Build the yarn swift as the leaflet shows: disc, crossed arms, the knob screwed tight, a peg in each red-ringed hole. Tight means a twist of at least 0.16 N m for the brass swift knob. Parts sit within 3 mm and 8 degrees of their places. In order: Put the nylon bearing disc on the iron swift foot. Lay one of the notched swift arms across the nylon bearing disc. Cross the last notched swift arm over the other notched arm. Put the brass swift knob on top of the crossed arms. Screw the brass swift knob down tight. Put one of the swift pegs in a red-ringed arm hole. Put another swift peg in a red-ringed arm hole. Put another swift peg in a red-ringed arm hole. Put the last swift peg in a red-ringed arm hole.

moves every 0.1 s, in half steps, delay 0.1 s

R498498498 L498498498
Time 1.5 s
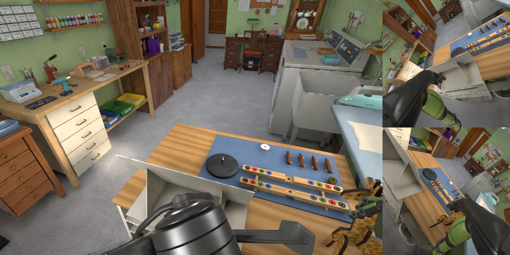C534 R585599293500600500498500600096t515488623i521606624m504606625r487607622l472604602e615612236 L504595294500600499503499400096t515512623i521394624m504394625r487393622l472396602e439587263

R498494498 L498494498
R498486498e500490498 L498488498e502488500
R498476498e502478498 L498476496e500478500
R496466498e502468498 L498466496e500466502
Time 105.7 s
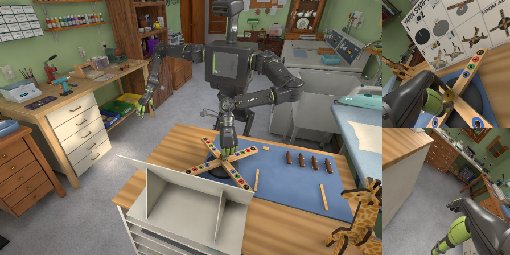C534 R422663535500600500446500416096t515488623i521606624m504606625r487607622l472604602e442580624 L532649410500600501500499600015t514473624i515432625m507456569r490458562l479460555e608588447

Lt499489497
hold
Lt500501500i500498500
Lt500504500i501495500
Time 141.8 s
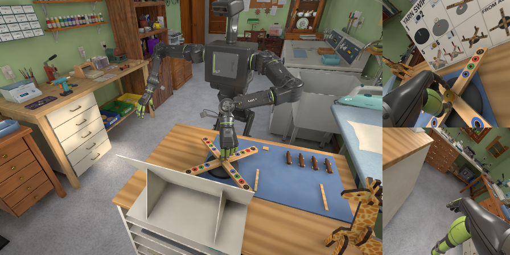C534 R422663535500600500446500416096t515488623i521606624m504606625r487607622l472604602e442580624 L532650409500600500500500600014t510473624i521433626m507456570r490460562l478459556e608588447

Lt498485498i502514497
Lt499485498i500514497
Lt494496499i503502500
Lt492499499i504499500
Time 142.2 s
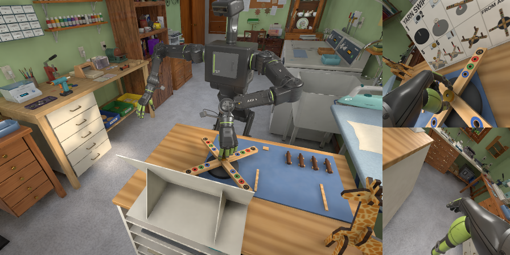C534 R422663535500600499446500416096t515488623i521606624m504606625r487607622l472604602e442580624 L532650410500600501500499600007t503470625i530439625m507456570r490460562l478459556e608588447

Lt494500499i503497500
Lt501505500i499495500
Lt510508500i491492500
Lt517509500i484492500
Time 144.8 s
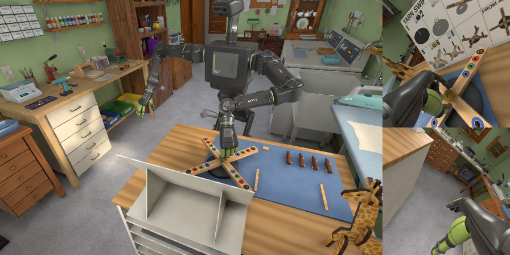C534 R422663535500600499447500415096t515488623i521606624m504606625r487607622l472604602e442580624 L532650409500600500500500600020t511477625i520428626m507456570r490460562l478459556e608588447

Lt502489498i500511498
Lt500488498i501512498
Lt498490498
Lt497490498i503510498
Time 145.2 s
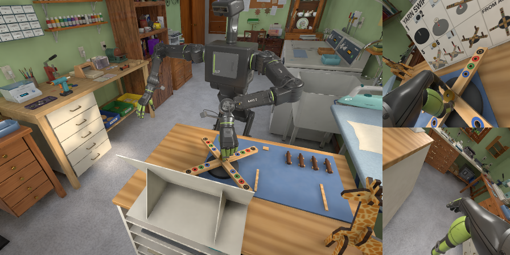C534 R422663535500600500446500416096t515488623i521606624m504606625r487607622l472604602e442580624 L532650409500600501500499600015t516474624i515432625m507456570r490460562l478459556e608588447

Lt496490498i504511497
Lt494489498i505511497
Lt493487498i506512497
Lt491486498i506513497
Lt492485498i505514497
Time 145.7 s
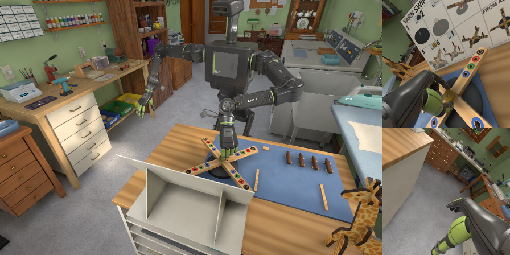C534 R422663535500600500446500416096t515488623i521606624m504606625r487607622l472604602e442580624 L532650409500600501500499600015t514474624i520432625m507456570r490460562l478459556e608588447

Lt493484498i502514498
Li500513497
Lt489496498i504500500
Lt488499498i506496500
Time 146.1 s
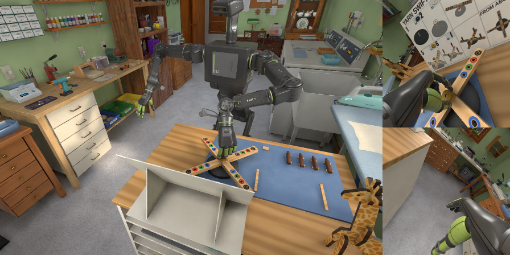C534 R422663535500600499446500416096t515488623i521606624m504606625r487607622l472604602e442580624 L531650410499600501501499600007t508470626i529441625m507456570r490460562l478459556e608588447

Lt490500498i504495500
L504498500t501505499i497493500
Lt511508500i489492500
Lt517508500i483493500
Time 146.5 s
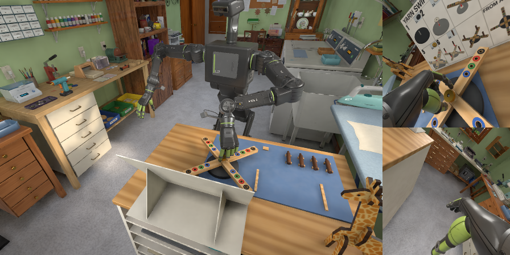C534 R422663535500600500447500415096t515488623i521606624m504606625r487607622l472604602e442580624 L532650409500600501500499600012t499472624i531433625m507456570r490460562l478459556e608588447

Lt516504500i486497500
Lt509498499i492502499
L504498500t504491499i499509499
Lt501488498i501512498
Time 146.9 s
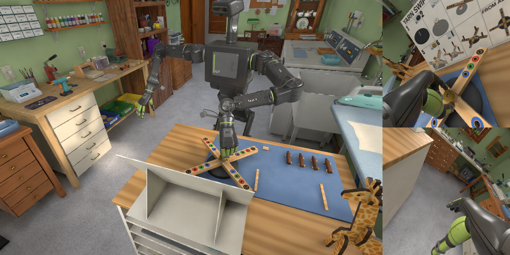C534 R422663535500600499447500416096t515488623i521606624m504606625r487607622l472604602e442580624 L532650410500600500500500600019t516477624i515429625m507456570r490460562l478459556e608588447

Lt498490498i502511498
Lt497490498
Lt496490498i503511498
Lt495489498i505511498
Lt494488498i506512498
Lt492487498i506513497
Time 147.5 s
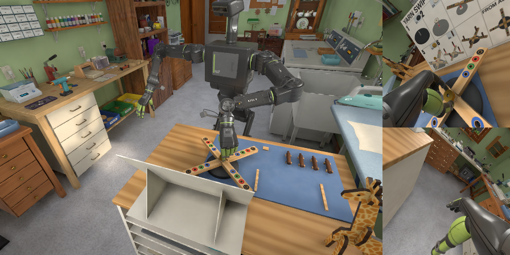C534 R422663535500600500446500416096t515488623i521606624m504606625r487607622l472604602e442580624 L532650410500600500500500600014t515473624i517432625m507456570r490460562l478459556e608588447

Lt491486498i505514497
Lt492485498i503514497
Lt493485497i501513497
Lt489496498i504501500
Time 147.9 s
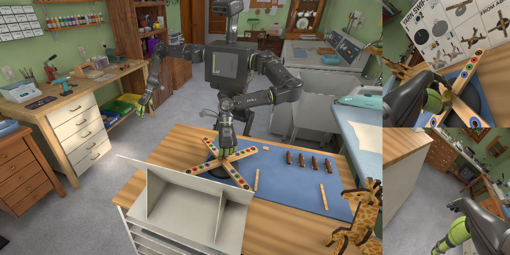C534 R421663535500600499446500416096t515488623i521606624m504606625r487607622l472604602e442580624 L531650410499600501501499600009t510471626i528438625m507456570r490460562l478459556e608588447

Lt488498498i505497500
Lt488499498i504496500
L504498498t498503499i499495500
Lt508508500i492492500
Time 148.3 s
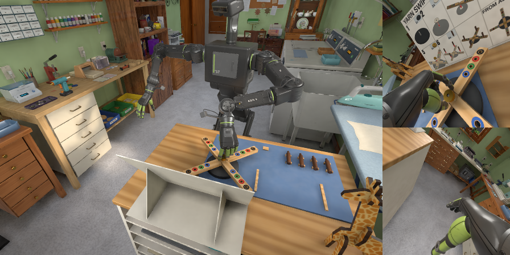C534 R422663535500600500447500415096t515488623i521606624m504606625r487607622l472604602e442580624 L532650409500600501500499600007t497469624i533437625m507456570r490460562l478459556e608588447

Lt516509500i485492500
Lt518506500i484494500
Lt512501500i490500500
Lt505494499i496507499
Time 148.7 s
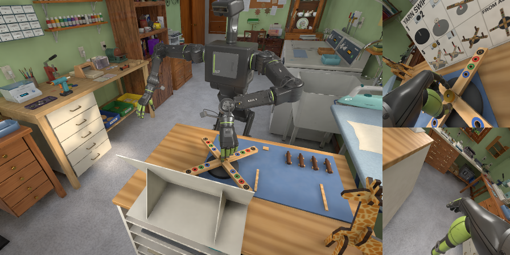C534 R422663535500600499447500415096t515488623i521606624m504606625r487607622l472604602e442580624 L532650409500600501500499600020t512477624i519428625m507456570r490460562l478459556e608588447

Lt501488498i500512498
Lt500488498i501512498
Lt498490498
Lt496490498i503510498
Lt495489498i504511498
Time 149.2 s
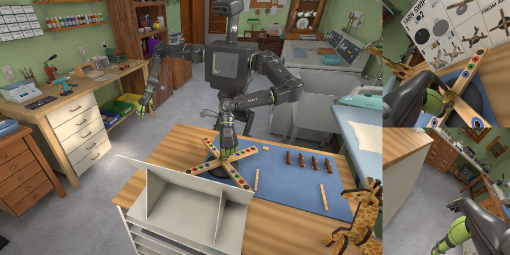C534 R422663535500600500446500416096t515488623i521606624m504606625r487607622l472604602e442580624 L532650409500600500500500600014t516474624i515432625m507456570r490460562l478459556e608588447

Lt494488498i506511498
Lt493487498i507512497
Lt491486498i506514497
Lt492485498i504514497
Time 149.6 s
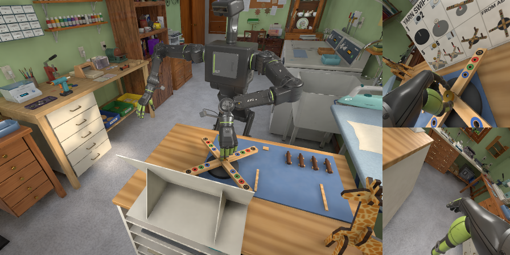C534 R422663535500600500446500416096t515488623i521606624m504606625r487607622l472604602e442580624 L531650410500600501500499600012t513472625i523434625m507456570r490460562l478459556e608588447

Lt493485497i502513497
Lt495485497
Lt488497498i504498500
Lt486499498i505495501
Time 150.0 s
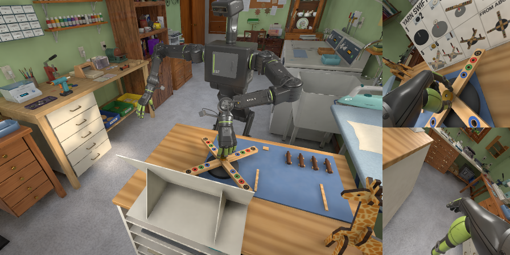C534 R422663535500600499446500416096t515488623i521606624m504606625r487607622l472604602e442580624 L531649410499600501501499600006t509470626i529442624m507456570r490460562l478459556e607588447

L512500494t490500498i503494501
Lt503505499i496492500
Lt513509500i488491500
Lt518508500i483493500
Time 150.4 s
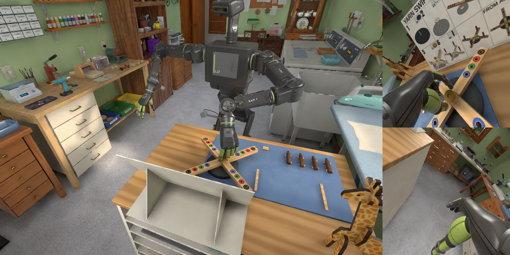C534 R422663535500600500447500415096t515488623i521606624m504606625r487607622l472604602e442580624 L532650409500600501500499600013t500472624i530433625m507456570r490460562l478459556e608588447

Lt515503500i487498500
Lt508497499i494504499
Lt502490499i499510499
Lt500488498i501512498
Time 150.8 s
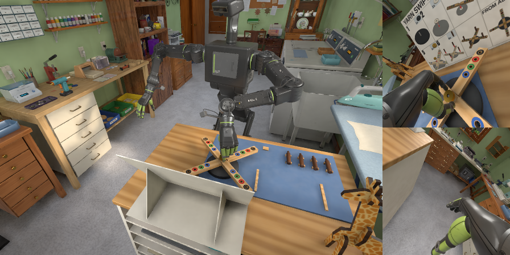C534 R422663535500600500446500416096t515488623i521606624m504606625r487607622l472604602e442580624 L532650409500600500500500600017t517475624i515431625m507456570r490460562l478459556e608588447

Lt497490498i501511498
Lt497490498i502510498
Lt496490498i504511498
Lt495489498i506511498
Lt493488498i506512497
Lt492486498i506513497
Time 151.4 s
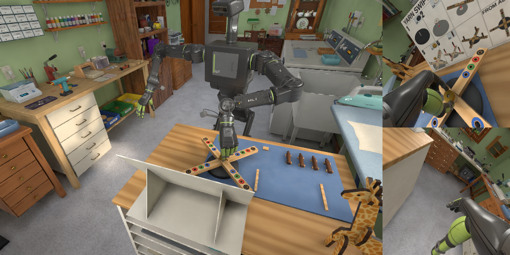C534 R422663535500600500446500416096t515488623i521606624m504606625r487607622l472604602e442580624 L532649409500600500500500600015t516474624i518432626m507456570r490460562l478459556e608588447

Lt492485498i504513497
Lt492485497i502513497
Lt493485497i500512497
Lt488496498i504500500
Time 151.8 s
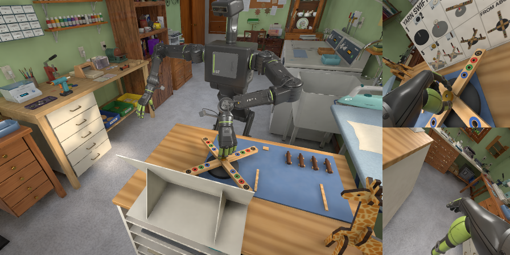C534 R421663535500600499446500416096t515488623i521606624m504606625r487607622l472604602e442580624 L531649410499600501501499600008t510471626i527439625m507456570r490460562l478459556e608588447

Lt487498498i506497500
Lt490499498i505495500
Lt500504500i499494501
Lt509508500i490492500
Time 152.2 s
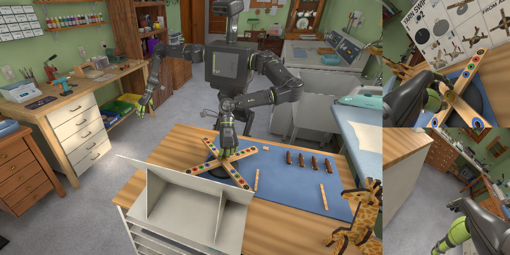C534 R422663535500600500447500415096t515488623i521606624m504606625r487607622l472604602e442580624 L532650409500600501500499600007t498469624i533438625m507456570r490460562l478459556e608588447

Lt517508500i484492500
Lt517506500i485495500
Lt511500499i491501500
Lt504493499i497508499
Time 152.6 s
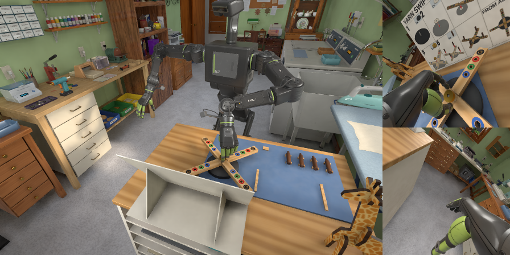C534 R422663535500600499447500415096t515488623i521606624m504606625r487607622l472604602e442580624 L532650409500600501500499600019t510477624i520428625m507456570r490460562l478459556e608588447

Lt501488498i501513498
Lt498489498i502512498
Lt497490498
Lt496490498i503510498
Lt495489498i504511497
Lt494488498i506511497
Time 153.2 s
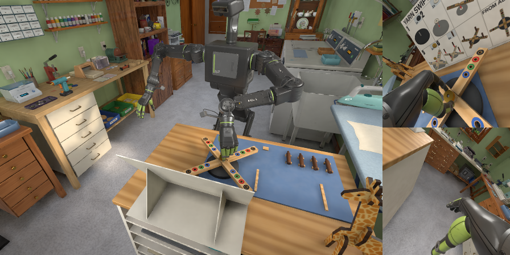C534 R422663535500600500446500416096t515488623i521606624m504606625r487607622l472604602e442580624 L532650409500600500500500600015t516474624i516432625m507456570r490460562l478459556e608588447

Lt492487498i506512497
Lt491485498i505514497
Lt492485498i503513498
Lt493485497i502513497
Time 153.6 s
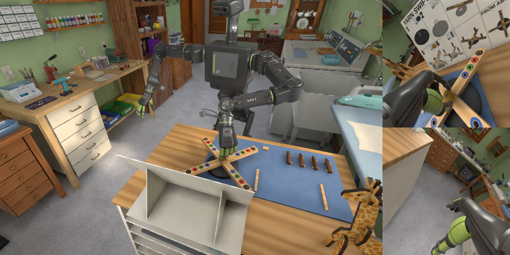C534 R422663535500600500446500416096t515488623i521606624m504606625r487607622l472604602e442580624 L531649410500600501500499600012t512472625i525435625m507456570r490460562l478459556e608588447

Lt496488498i501508498
Lt493492498i501503499
Lt488497498i503497500
Lt487499498i505495501
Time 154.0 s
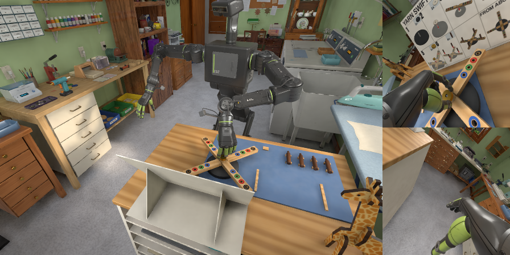C534 R422663535500600499446500416096t515488623i521606624m504606625r487607622l472604602e442580624 L531649410499600501501499600007t509470626i530441625m507456570r490460562l478459556e608588447

Lt495502499i501493501
Lt506507499i494492500
Lt514508500i486492500
Lt516507500i485494500
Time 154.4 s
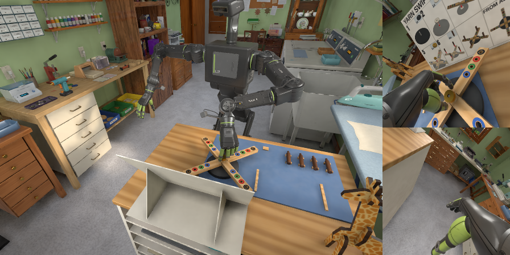C534 R422663535500600500447500415096t515488623i521606624m504606625r487607622l472604602e442580624 L532650409500600501500499600012t499472624i531433625m507456570r490460562l478459556e608588447

Lt498499500i501501500
Lt502501500i498500500m499500503r500500502l500501501
Lt504502500i496499500m499500505l501501503
Lr500500502l501501503
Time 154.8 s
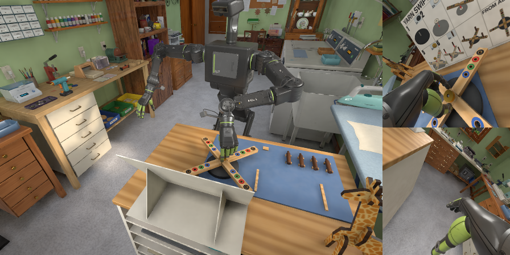C534 R422663535500600500446500416096t515488623i521606624m504606625r487607622l472604602e442580624 L532650409500600500500500600018t508476624i523429626m507456570r490460562l478460556e608588447

Lt503504500i496497500m500500502r500500502
Lt501502500r500500502
L504500502
hold
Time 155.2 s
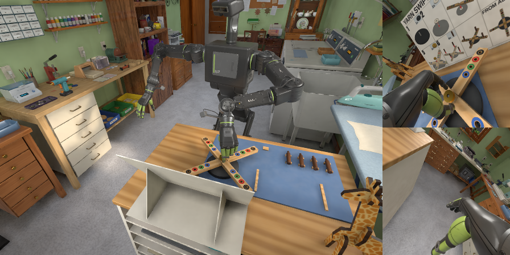C534 R422663535500600500446500416096t515488623i521606624m504606625r487607622l472604602e442580624 L532650409500600501500499600024t514480624i515426626m506456574r490460565l479461559e608588447

hold
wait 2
L502500500
hold
hold
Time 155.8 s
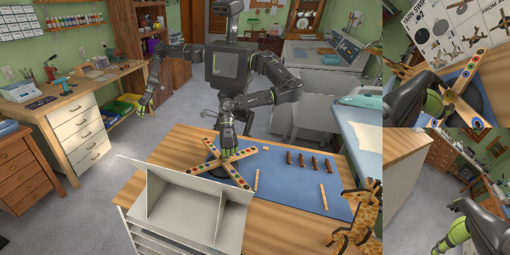C534 R422663535500600500446500416096t515488623i521606624m504606625r487607622l472604602e442580624 L532650409500600501500499600024t515480624i515426626m506456574r490460566l479461559e608588447

L502500502
hold
hold
L504500500
hold
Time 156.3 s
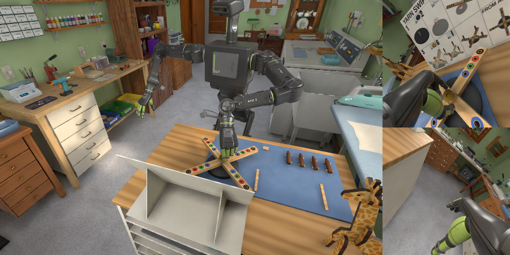C534 R422663535500600500447500416096t515488623i521606624m504606625r487607622l472604602e442580624 L532650410500600501500499600024t515480624i515426626m506456574r490460566l479461559e608589447

L504500500
L502500502
hold
hold
hold
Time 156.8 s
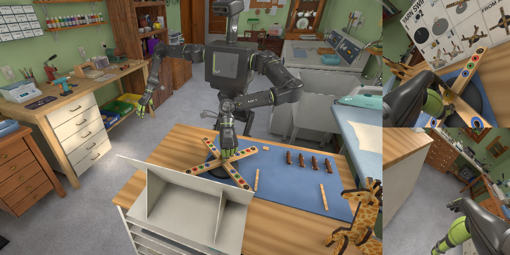C534 R422663535500600500446500416096t515488623i521606624m504606625r487607622l472604602e442580624 L532651410500600501500499600024t515480624i515426626m506456574r490460566l479461559e608589447

hold
L502496500
L502494500
L504492500
L504494500
L502494500
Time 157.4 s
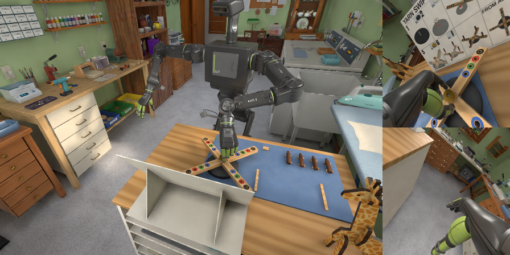C534 R422663535500600500446500416096t515488623i521606624m504606625r487607622l472604602e442580624 L532650410500600501500499600024t515480624i515426626m506456574r490460566l479461559e608589447

hold
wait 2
Lt501494500i500506500
hold
Lt500494500i500506500
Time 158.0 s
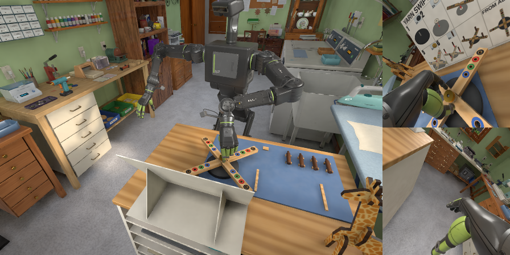C534 R422663535500600500446500416096t515488623i521606624m504606625r487607622l472604602e442580624 L532650409500600501500499600023t515479625i515427626m506456574r490460566l479461559e608588447

Lt500495500i500506500
Lt500499499i500503499
Lt501494498i501507498m500500498r500500499l500500499
Lt501489497i502512496m500500497r500500497l500500497
Lt501487497i502513496m500500497
Lm500500497r500500497l501500497
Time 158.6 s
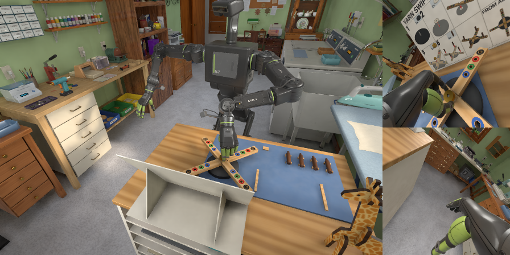C534 R422663535500600500446500416096t515488623i521606624m504606625r487607622l472604602e442580624 L532650409500600501500499600015t515474624i516432625m506456573r490460565l479461558e608588447

Li501512497m500500497r500500497
Lm500500497r500500497l501499498
Lm500500497r500500497l500500498
hold
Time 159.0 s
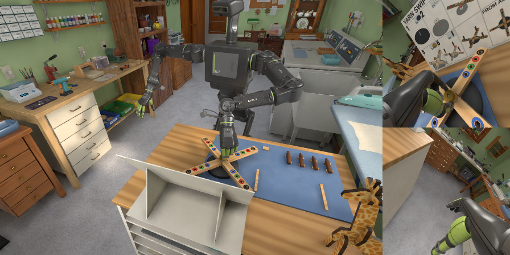C534 R422663535500600500447500416096t515488623i521606624m504606625r487607622l472604602e442580624 L532650409500600501500499600014t515474624i515433625m506456569r490460561l479460555e608588447

Lm500500497r500499497l500500498
hold
Lm500500497l500499498
Lm500499498r499499499
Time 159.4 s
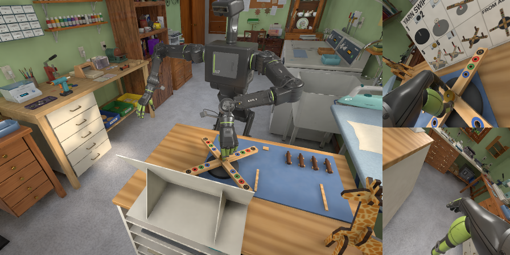C534 R422663535500600500446500416096t515488623i521606624m504606625r487607622l472604602e442580624 L532650409500600501500499600014t515474624i515432625m506456565r490459557l479460552e608588447

hold
L504498502500502500500
L504498502500514500500m500500499r500499499l500499499
L502498502500526500500
L502498502500530500500
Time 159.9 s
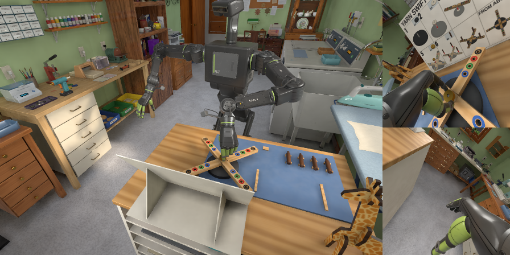C534 R422663535500600500446500416096t515488623i521606624m504606625r487607622l472604602e442580624 L532650409500600501507499600015t516473624i515432625m506455563r490458556l478459551e609588447

L502498502500532502500
L502498502500532502500t497489497r500499500
L502498502500530500500
L500498502500524500500
